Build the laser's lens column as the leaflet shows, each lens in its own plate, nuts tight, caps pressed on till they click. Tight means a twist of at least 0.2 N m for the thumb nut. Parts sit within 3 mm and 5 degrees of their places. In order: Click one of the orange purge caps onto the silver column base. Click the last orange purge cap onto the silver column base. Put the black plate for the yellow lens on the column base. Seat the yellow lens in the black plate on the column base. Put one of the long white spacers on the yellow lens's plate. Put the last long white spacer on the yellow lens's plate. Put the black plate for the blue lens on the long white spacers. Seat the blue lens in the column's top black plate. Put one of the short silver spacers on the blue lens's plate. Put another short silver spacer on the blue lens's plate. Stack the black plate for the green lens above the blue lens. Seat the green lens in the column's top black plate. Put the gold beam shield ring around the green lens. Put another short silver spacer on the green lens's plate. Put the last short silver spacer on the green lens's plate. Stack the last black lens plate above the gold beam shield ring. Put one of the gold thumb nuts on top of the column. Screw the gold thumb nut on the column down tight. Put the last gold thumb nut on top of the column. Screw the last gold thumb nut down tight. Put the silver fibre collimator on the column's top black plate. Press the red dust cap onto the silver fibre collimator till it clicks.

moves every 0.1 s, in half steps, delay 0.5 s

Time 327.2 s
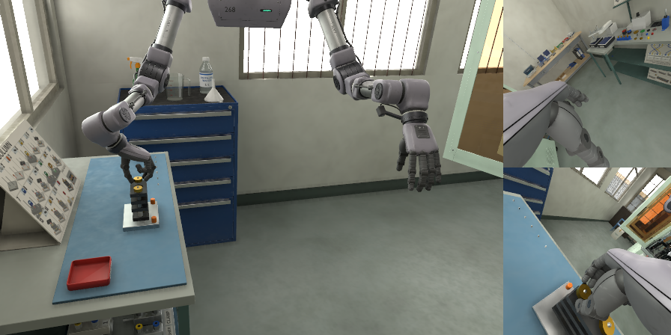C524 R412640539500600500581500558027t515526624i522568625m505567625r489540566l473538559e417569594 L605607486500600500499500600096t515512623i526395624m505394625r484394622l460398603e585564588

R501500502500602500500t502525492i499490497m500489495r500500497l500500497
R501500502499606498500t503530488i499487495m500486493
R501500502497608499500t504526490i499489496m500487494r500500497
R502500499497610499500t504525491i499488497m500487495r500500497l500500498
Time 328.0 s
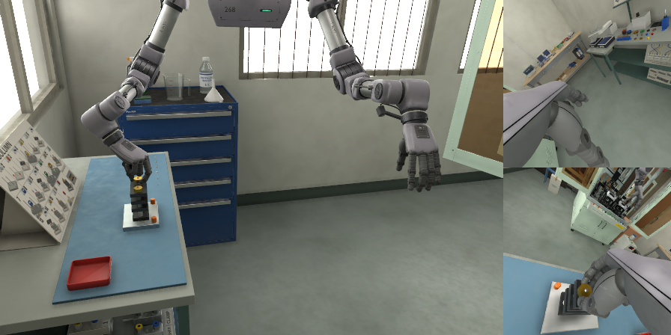C524 R412640539499600501589501455018t514530624i522564624m505563625r489540562l473538556e403569620 L605607486500600500499500600096t515512623i526395624m505394625r484394622l460398603e585564588

R502500499498610501500t502514496i499494498m500493497r500501497l500501498
R502500499499606503500t502513497m500494498l500501498
R502500499499608503500t502511497i500495499r500501498
R502500499499610503500t502512497l500501499
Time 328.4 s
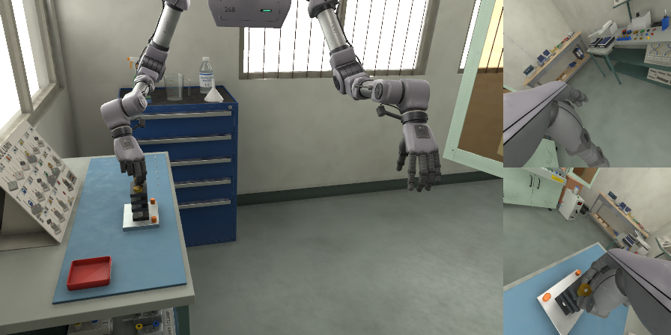C524 R412640539501600502531501405019t515529624i522564625m505562625r489540559l473538554e410571637 L605607486500600500499500600096t515512623i526395624m505394625r484394622l460398603e585564588

R502500499500606504500r500502499l500501499
R501500497500610504500r500501500
R501500497500610504500
R499500498501606502500t502511497i500496499m500495498
